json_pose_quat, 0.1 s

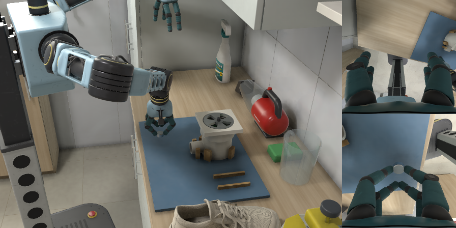R 348 -268 64, 8 21 -97, -94 35 0, 18, tips 19 -18 131, 19 17 131, -19 6 127, -19 -7 128. L 493 -22 346, 0 0 -100, 0 -100 0, 112, tips 19 66 131, 19 -66 131, -19 -66 131, -19 66 131. Camera -80 -1257 790, 37 77 -53, 90 -43 0
{"right": {"position": [0.348, -0.268, 0.064], "rotation": [0.093, -0.567, 0.816, 0.066], "gripper": 0.018, "thumb": [0.019, -0.018, 0.131], "index": [0.019, 0.017, 0.131], "middle": [-0.019, 0.006, 0.127], "ring": [-0.019, -0.007, 0.128]}, "left": {"position": [0.493, -0.022, 0.346], "rotation": [0.001, -1.000, 0.000, 0.001], "gripper": 0.112, "thumb": [0.019, 0.066, 0.131], "index": [0.019, -0.066, 0.131], "middle": [-0.019, -0.066, 0.131], "ring": [-0.019, 0.066, 0.131]}}

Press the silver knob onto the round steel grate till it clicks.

{"right": {"position": [0.380, -0.294, 0.111], "rotation": [0.098, -0.497, 0.860, 0.059], "gripper": 0.004, "thumb": [0.019, -0.008, 0.127], "index": [0.019, 0.001, 0.125], "middle": [-0.019, 0.002, 0.125], "ring": [-0.019, -0.004, 0.126]}}
